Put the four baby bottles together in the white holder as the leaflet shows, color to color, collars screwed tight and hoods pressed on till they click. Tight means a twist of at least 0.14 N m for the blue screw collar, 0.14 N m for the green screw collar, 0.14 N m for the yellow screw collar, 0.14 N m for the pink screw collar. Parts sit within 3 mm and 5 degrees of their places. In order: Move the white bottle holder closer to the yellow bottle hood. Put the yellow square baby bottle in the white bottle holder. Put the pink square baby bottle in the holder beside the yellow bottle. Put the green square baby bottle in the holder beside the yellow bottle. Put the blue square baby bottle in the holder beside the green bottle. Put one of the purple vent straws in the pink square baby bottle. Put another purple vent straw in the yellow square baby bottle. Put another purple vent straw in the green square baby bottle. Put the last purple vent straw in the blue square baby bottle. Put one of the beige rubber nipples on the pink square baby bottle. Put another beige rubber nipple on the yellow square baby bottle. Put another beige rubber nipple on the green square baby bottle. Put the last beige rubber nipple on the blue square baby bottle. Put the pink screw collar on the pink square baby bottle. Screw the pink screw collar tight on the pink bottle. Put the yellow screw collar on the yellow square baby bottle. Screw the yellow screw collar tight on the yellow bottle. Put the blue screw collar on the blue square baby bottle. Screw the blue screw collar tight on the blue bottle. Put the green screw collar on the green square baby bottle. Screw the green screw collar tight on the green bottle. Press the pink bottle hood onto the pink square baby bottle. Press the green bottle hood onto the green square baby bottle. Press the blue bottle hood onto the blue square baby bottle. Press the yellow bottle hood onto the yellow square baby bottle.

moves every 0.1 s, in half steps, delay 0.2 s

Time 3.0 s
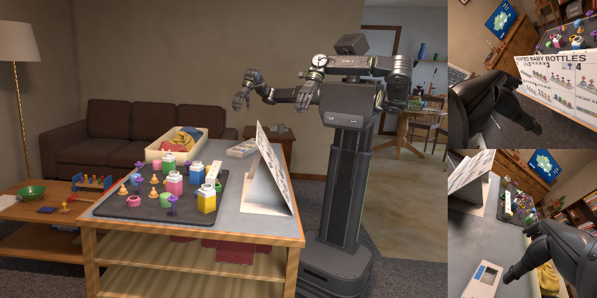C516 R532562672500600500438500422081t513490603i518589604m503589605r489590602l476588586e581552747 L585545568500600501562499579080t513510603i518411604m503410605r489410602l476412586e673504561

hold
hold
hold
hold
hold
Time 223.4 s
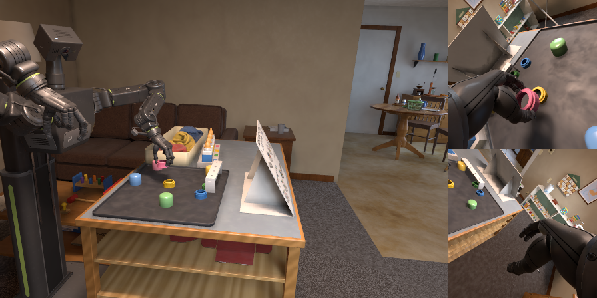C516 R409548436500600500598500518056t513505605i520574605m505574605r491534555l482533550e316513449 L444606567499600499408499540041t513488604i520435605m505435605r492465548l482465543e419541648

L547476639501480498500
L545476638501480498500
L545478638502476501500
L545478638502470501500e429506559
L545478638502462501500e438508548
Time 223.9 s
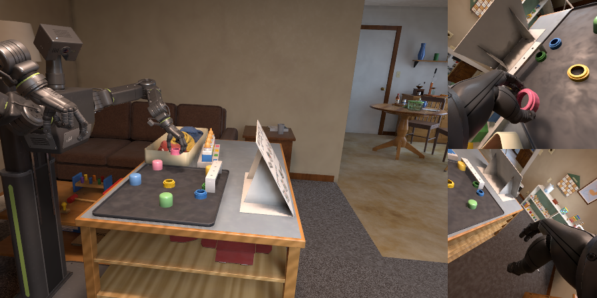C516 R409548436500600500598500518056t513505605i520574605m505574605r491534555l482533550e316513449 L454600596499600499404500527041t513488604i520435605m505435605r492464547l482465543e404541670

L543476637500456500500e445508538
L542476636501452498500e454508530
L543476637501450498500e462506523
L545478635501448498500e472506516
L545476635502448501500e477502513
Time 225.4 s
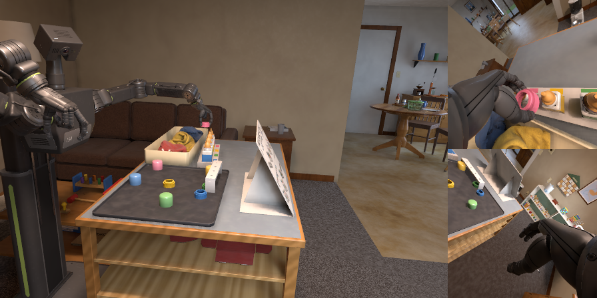C516 R409548436500600499598500518056t513505605i520574605m505574605r491534555l482533550e316513449 L482585680499600498426498433041t512489604i521436605m505435605r492464547l482465543e389542681

L519508560504464498500
L514514541504460498500
L510518526501456498500
L508524516501452498500e544500463
L505528509503454500500e543498460
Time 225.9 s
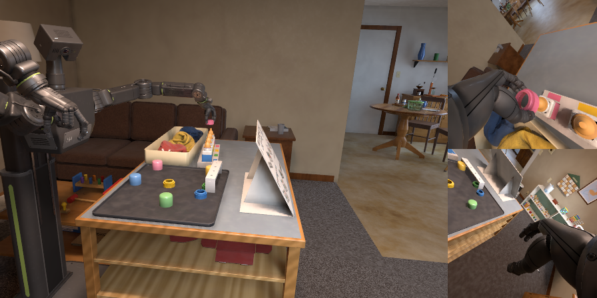C516 R409548436500600499598500518056t513505605i520574605m505574605r491534555l482533550e316513449 L487586695500600498448498415041t512489604i521436605m505435605r492464547l482465543e397542675

L504530505503458500500
L500524503503470500500t503473494i498513498m500513496
L499516502500482500500
hold
L497504500500496500500
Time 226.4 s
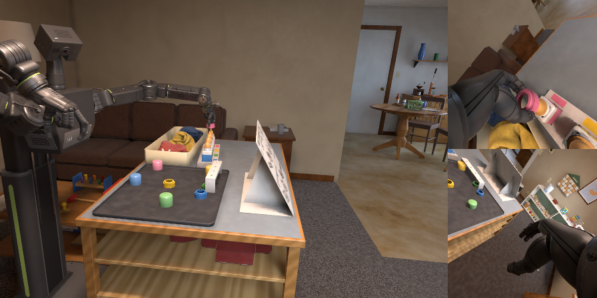C516 R409548436500600499598500518056t513505605i520574605m505574605r491534555l482533550e316513449 L488591697500600499474499403041t512489604i521436605m505435605r492464547l482465543e405543668

hold
hold
hold
hold
L496516499497500488500
L491532498494500475500
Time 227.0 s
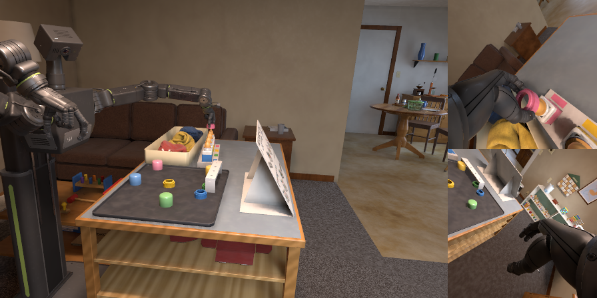C516 R409548436500600499598500518056t513505605i520574605m505574605r491534555l482533550e316513449 L488591697500600499477499403041t512489604i520436605m505435605r492464547l482465543e406543667

L487542500491500465500
L489544501491500463500
L492536501494500472500
L494528501t504473493
L498518499
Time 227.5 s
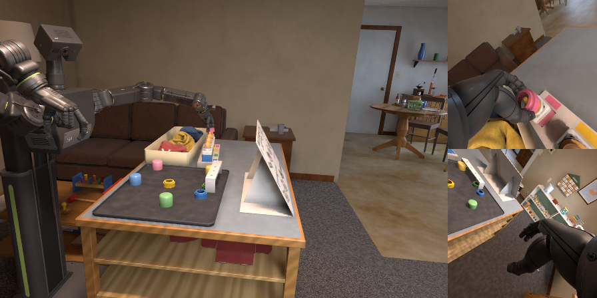C516 R409548436500600499598500518056t513505605i520574605m505574605r491534555l482533550e316513449 L487599697520598495477500403041t512489604i520436605m505435605r492464547l482465543e397546676

L498512499
L502508497499500504500
L504506498500500510500
L508508499506500522500t501474494
L510510497508500532500
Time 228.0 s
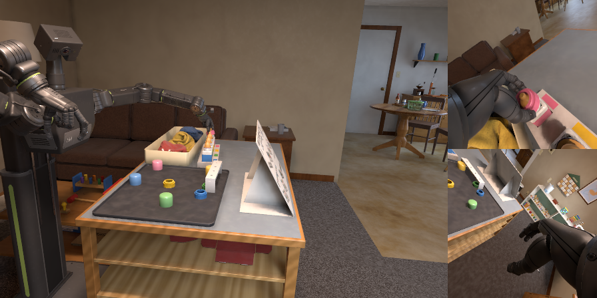C516 R409548436500600499598500518056t513505605i520574605m505574605r491534555l482533550e316513449 L488601697522597494477499403040t514488604i520435605m505435605r492464547l482465543e397547676

L508508496508500532500
L502506497506500522500
hold
L497502500502500504500
hold
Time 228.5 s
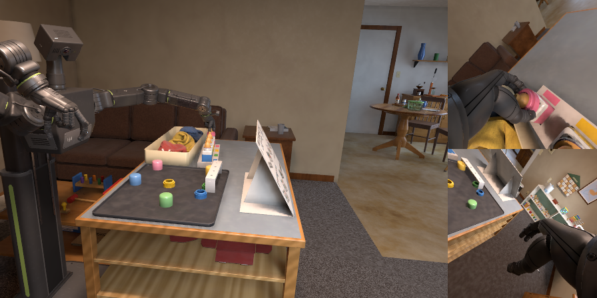C516 R410548436500600499598500518056t513505605i520574605m505574605r491534555l482533550e316513449 L489603697503600498477499403041t514488604i520435605m505435605r492464547l482465543e406548668

hold
hold
L498504499502514501500
L498506499502532504500
L497506500500564503500e464496538
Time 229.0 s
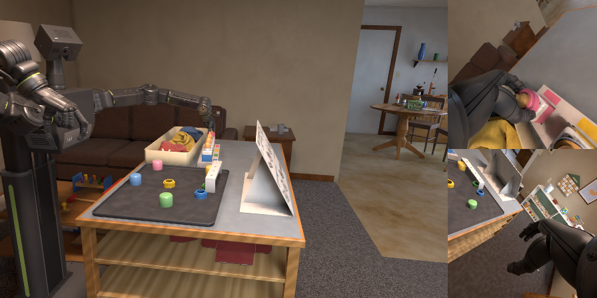C516 R409548436500600499598500518056t513505605i520574605m505574605r491534555l482533550e316513449 L489603697502600499475499403041t513488604i520435605m505435605r492464547l482465543e406548668

L498506499499592502500
L498506499500614500500t500474494
L497506498500622500500
L497506498498626499500
L497506500498626499500
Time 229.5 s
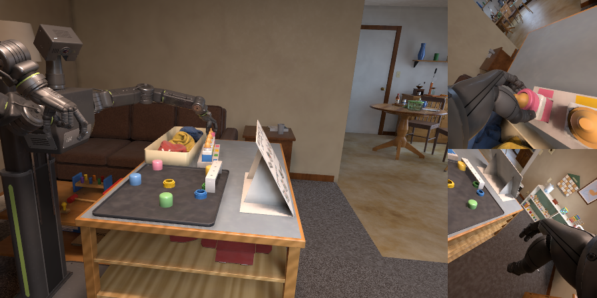C516 R409548436500600499598500518056t513505605i520574605m505574605r491534555l482533550e316513449 L489603696499600499429499430040t513488604i520435605m505434605r492464547l482465543e399548675

L497504500498626499500
L498504503500620497500t502480497i499511498m500510498
L497504500498586496500t500493500i500504500m500504500
L498506499498542496500t499500500i500499500m500499500
Re500498500 L498504499498478499500t499500500i500498500m500498500e484486511
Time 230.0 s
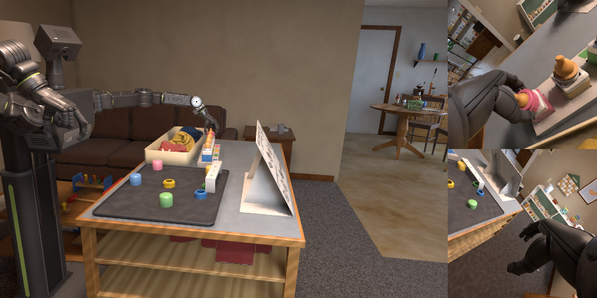C516 R409548436500600499598500518056t513505605i520574605m505574605r491534555l482533550e316513449 L489603696498600500400498510041t512489604i520436605m504434605r492464547l482465543e396554677

L497504500500426500500t500500499i500497500m500497500
L497504500500392500500t500501500i500497500m500497500
L497502498500380497500t501506500i499495500m500495500r500501501l500501501
L500500497500376497500t501507500i499493500m500493500r500502503l500500502
L500498500501374496500t501504500i500495500m501496500r500501505l500501503e539472472
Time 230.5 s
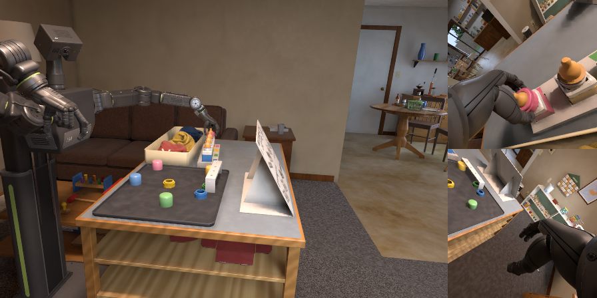C516 R409548436500600499598500518056t513505605i520574605m505574605r491534555l482533550e316513449 L489604697498600499402498479047t511491604i521431605m504430605r492464547l482465543e394552678

L500498503502374497500i500498500r500501504l501503503
L500496503504372498500l501502504
L498498503503372500500t500499500r500500502
L497498500503378502500t500496500i500502500m500503500r500500503l500500503
L497500498502412501500t500491500i500508500m500508500
